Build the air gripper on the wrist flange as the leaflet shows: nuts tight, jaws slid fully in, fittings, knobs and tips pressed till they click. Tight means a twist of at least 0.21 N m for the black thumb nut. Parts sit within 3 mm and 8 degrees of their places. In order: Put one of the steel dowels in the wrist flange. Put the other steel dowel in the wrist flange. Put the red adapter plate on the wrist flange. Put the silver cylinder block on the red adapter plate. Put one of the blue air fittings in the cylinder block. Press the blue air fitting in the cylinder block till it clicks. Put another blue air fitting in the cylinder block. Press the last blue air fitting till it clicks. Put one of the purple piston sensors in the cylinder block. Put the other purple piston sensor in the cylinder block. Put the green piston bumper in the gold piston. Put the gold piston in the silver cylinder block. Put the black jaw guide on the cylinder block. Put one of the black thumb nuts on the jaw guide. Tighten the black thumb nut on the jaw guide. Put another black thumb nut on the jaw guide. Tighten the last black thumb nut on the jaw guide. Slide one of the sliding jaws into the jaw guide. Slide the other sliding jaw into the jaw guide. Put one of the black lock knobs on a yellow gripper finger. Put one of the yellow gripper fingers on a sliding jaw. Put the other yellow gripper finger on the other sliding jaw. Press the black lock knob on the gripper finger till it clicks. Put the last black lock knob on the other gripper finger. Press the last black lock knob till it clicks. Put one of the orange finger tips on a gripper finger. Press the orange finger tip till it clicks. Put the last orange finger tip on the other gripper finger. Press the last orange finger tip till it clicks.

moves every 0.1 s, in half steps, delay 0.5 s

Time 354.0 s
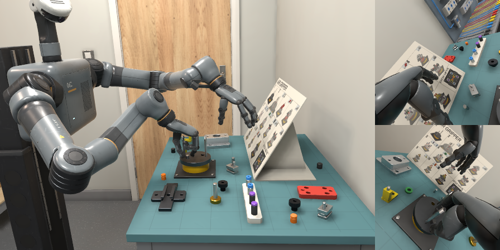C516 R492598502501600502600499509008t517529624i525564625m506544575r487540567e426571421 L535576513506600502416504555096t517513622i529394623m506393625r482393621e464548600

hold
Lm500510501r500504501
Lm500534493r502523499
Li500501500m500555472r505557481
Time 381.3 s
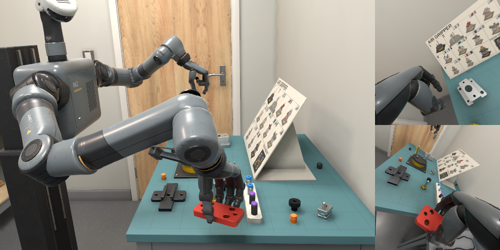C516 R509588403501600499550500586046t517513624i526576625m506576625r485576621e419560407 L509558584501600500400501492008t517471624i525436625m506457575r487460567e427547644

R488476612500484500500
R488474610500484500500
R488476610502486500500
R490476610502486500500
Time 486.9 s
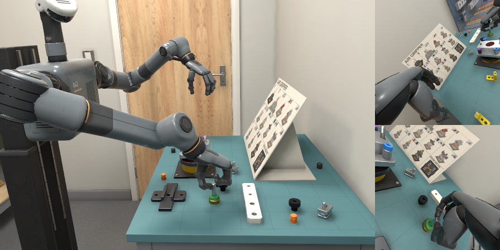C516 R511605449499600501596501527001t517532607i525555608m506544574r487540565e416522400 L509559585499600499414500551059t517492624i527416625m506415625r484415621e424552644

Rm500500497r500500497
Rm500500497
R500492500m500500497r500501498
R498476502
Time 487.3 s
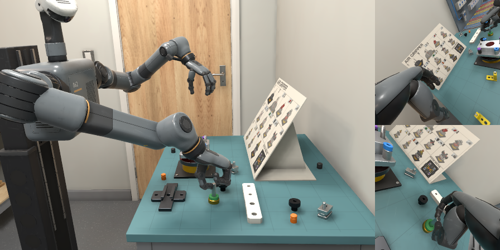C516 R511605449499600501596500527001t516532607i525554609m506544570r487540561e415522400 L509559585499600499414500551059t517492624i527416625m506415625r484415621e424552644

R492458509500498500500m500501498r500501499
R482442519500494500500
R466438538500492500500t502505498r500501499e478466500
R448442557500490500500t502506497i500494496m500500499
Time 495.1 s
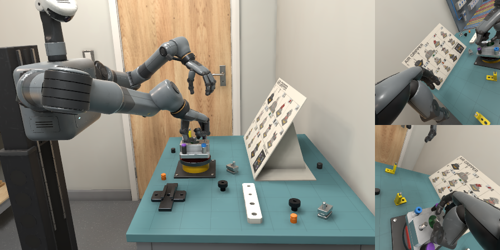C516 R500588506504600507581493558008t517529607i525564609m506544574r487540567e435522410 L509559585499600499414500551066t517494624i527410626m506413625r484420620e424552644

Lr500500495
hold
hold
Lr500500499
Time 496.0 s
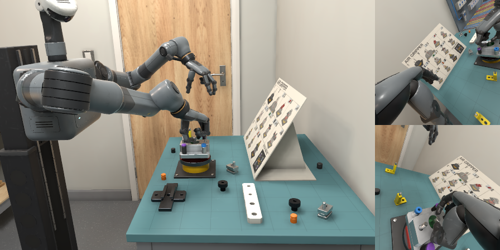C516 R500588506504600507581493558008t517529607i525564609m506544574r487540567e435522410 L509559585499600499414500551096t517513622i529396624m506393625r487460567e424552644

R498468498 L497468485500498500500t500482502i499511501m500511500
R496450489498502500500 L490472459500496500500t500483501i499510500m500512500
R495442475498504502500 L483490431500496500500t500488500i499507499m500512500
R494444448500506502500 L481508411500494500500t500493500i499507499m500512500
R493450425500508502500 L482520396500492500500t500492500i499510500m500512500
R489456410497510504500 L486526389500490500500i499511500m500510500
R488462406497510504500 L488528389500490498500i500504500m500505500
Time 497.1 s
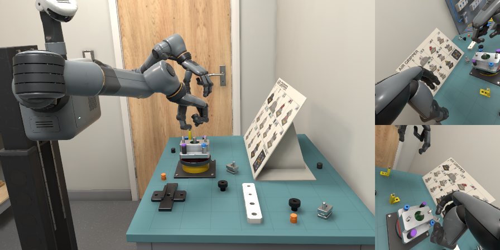C516 R499571490503600505585495552008t517529607i525564609m506544574r487540567e421512404 L505558560499600500410499544053t517487624i527417625m506418625r487460567e437549638

R488464406497512504500 L459528398500490500500t500502500i500501500m500499500
R490466408497510504500 L459528398500488500500t500502500r500500501
R491472414497508504500 L463528399500488500500
R493482425497506504500 L468528398500488500500
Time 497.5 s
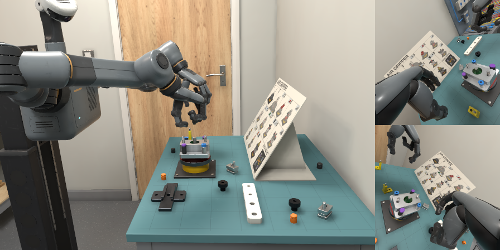C516 R497564470502600503589497545008t517529607i525564609m506544574r487540567e404508400 L501564537499600500407500537046t517483623i527420624m506421624r487460566e451552626

R497506446498506502500 L472530396500488500500
R498524467 L472530394498488500500
R499522484 L472528394498490500500
L474528395500490500500
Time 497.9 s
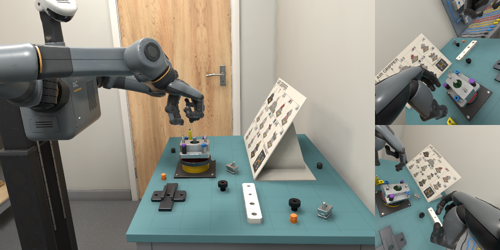C516 R495557450500600501593499538008t517529607i525564609m506544574r487540567e392506399 L492570515499600500404499529047t517485623i526421625m506421624r487460567e463555607

L474532397500490500500
L473538399498490498500e500482406
L475550409498492498500e505458424
L481562423498494500500e504450438
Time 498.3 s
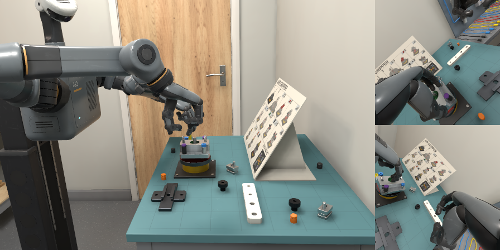C516 R494560442499600501594500535008t517529607i525564609m506544574r487540567e388506399 L486576492499600500402499520047t517485623i526421625m506421624r487460567e469557584

L488568447498494502500e500464457
L494566470e495492473
L498556489498498500500
L500542498
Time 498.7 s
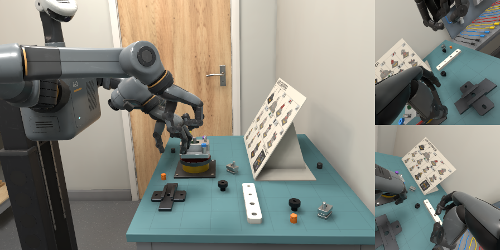C516 R494560441499600500594500535008t517529607i525564609m506544574r487540567e388506399 L480585471500600501401500513047t517485623i526421625m506421624r487460567e469553563

L500524500
hold
hold
hold
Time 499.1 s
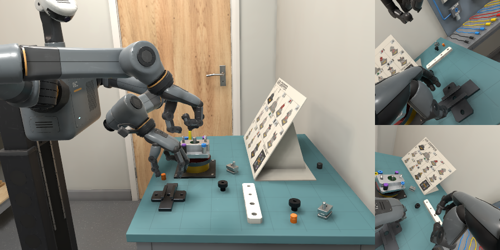C516 R494560441499600500594500535008t517529607i525564609m506544574r487540567e388507399 L479598463500600501401500510047t517485623i526421625m506421624r487460567e468550556

L500502502
L499506504
L499510504500498500500
L498510502
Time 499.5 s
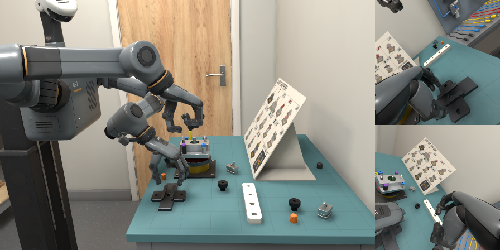C516 R494560441499600500594500535008t517529607i525564609m506544574r487540567e388506399 L479602463500600500400500510047t517485623i526421625m506421624r487460567e468552556

L498510502
L500510502
L500512502
L500512500
L500512500
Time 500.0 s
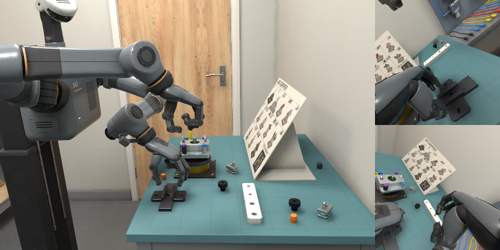C516 R494560442499600500594500535008t517529607i525564609m506544574r487540567e388506399 L479603463500600500400500509047t517485623i526421625m506421624r487460567e468553556

L500512500
L500508500
hold
hold
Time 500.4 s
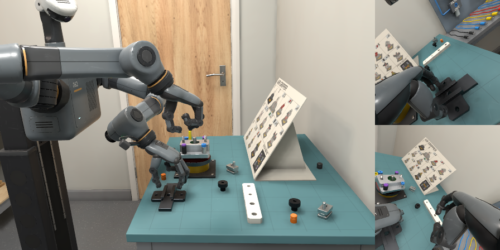C516 R494560442499600500594500535008t517529607i525564609m506544574r487540567e388506399 L478605463500600500400500509047t517485623i526421625m506421624r487460567e467554556

Lt500496500i500504500m500504500
Lt500495500i500505500m500505500
hold
Lt500496500i500505500m500504500
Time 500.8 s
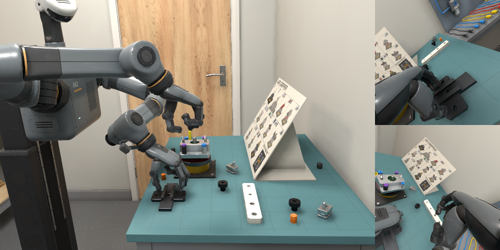C516 R494560442499600500594500535008t517529607i525564609m506544574r487540567e388506399 L478607463500600500400500509048t517485623i526421625m506421624r487460567e467554556

Lt500496500i500504500m500504500
Li500504500m500504500
Lt500496500i500499500m500504500
Lt500496500i500499500m500499500
Lt500496500
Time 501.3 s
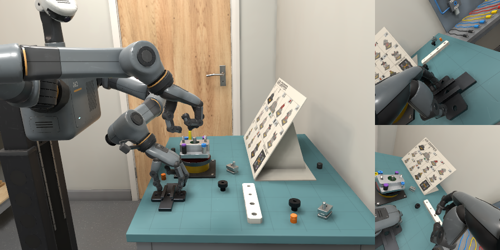C516 R494560442499600500594500535008t517529607i525564609m506544574r487540567e388506399 L478607463500600500400500509039t517482623i526426625m506425624r487460567e467554556

Lt500498500i500502500m500502500
Lt501485496i499509498m500510497r500500498
Lt503472491i499515496m500516495r500500497
Lt504466487i499518495m500517493r500500497
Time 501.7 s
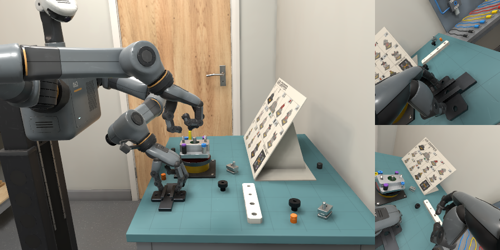C516 R494560442499600500594500535008t517529607i525564609m506544574r487540567e388506399 L478607463500600500400500509033t517478624i526428625m506428625r487460567e467554556

Lr500500497
Lt504466487i499518495m500518493r500500497
Lm500518494r500500497
Lr500500497
R501500496 L500496500
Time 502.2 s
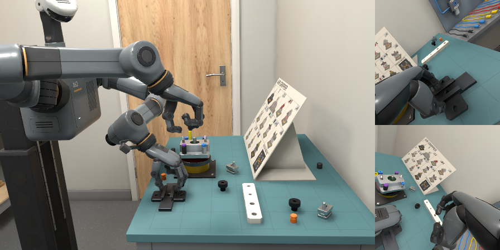C516 R494560441499600500594500535008t517529607i525564609m506544574r487540567e388507399 L478607463500600500400500509029t517475623i526430624m506430624r487460564e467554556

R499498485 L500482500r500499497
R496494471 L500464500
R493490456 L502442502e510472502
R493488444 L501422504r500499499e514456503
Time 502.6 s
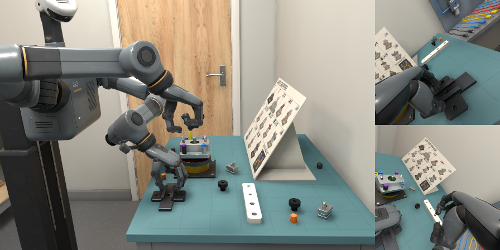C516 R494560441499600500594500535008t517529607i525564609m506544574r487540567e388506399 L478607463500600500400500509028t516475623i526430624m506430624r487460561e467554556

R492488437502500502500 L503402507e520426504
R494494440 L505394513e522404511
R495508454 L511392525r500499499e518418522
R497516473 L517396538e513444535
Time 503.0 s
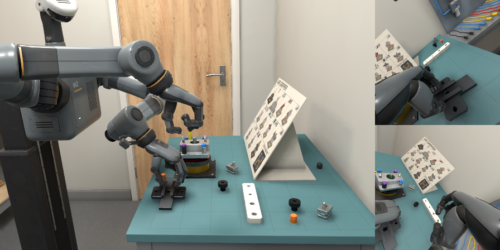C516 R494559436500600500594500535008t517529607i525564609m506544574r487540567e385506400 L479601464500600500400500509028t516475623i526430624m506430625r487459558e468552557

R500512490 L525408556e513462549
Re502500500 L532426572e510450571
R500500502 L540448588e507450589
L544468595e501472598
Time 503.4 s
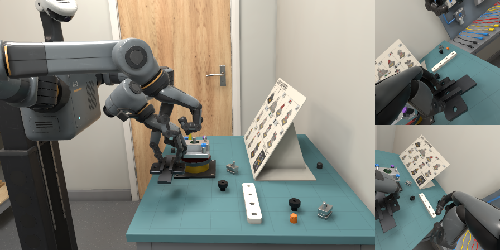C516 R493558423499600501594501535008t517529607i525564609m506544574r487540567e382506400 L480580466501600500400501509028t516475623i526430624m506430625r487458557e472535559

L545486599502502500500
L545498599
L542510594
L537518581
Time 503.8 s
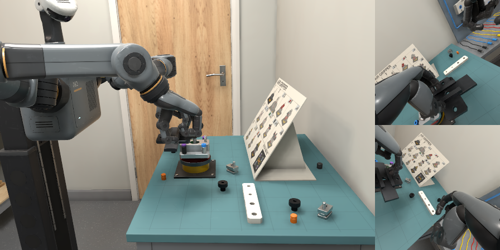C516 R493560421498600501594501535008t517529607i525564609m506544574r487540567e382506400 L487564481501600500400501509028t516475623i526430624m506430625r486457556e474525574

L525534556
L514544531
L506542511e495514513
L502530502e499508504
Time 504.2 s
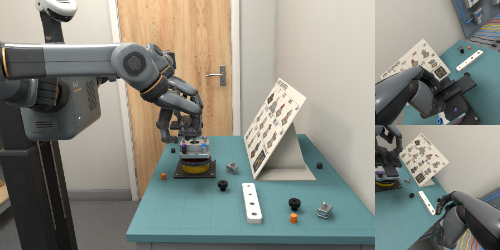C516 R493560422499600501594501535008t517529607i525564609m506544574r487540567e382506400 L496563502500600500400500510028t516475623i526430624m506430625r486457556e472526596

L500514500e500506500
Le500504500
hold
hold
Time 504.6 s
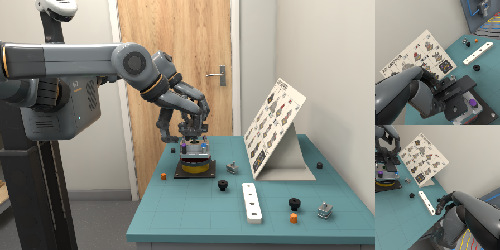C516 R493560422499600501594501535008t517529607i525564609m506544574r487540567e382506400 L500572510500600501401500510028t516475623i526430624m506430625r486457556e469530604

hold
hold
L498498498
hold
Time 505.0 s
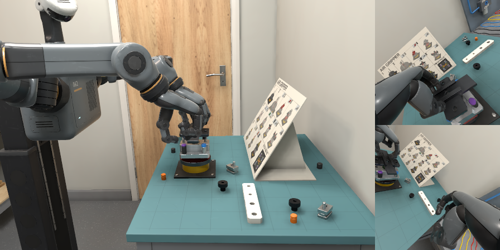C516 R493560422499600501594501535008t517529607i525564609m506544574r487540567e382506400 L500574510500600501400500510028t516475623i526430624m506430625r486457556e469531604

hold
L499502504486498499500
L498506508474498497500
L498504508480500498500
